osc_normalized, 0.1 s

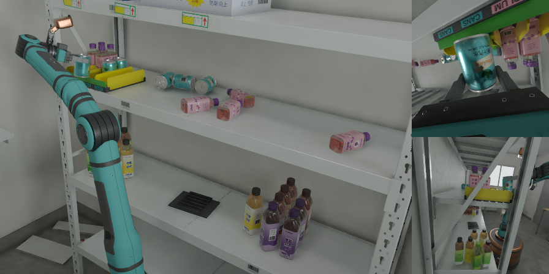R 518 505 637, 82 -49 -30, 51 86 -2, 66. Base. Camera -874 -625 1043, 85 33 -40, 38 -92 5

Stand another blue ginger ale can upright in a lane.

[0.085, -0.016, -0.004, -0.018, -0.037, -0.047, -0.01, 0.000, 0.000, 0.000]
